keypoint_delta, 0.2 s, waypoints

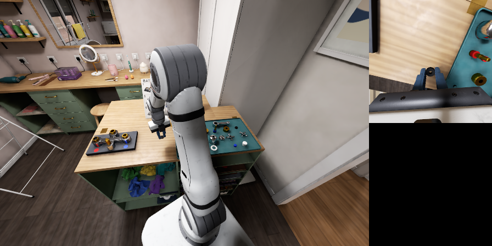R -136 569 503, 1 100 -1, 87 0 49, 21. Base. Head -31 43. Camera 657, 0 68 74, 100 0 0

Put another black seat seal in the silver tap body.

R446496509507500504493500496 B500500500 E501500
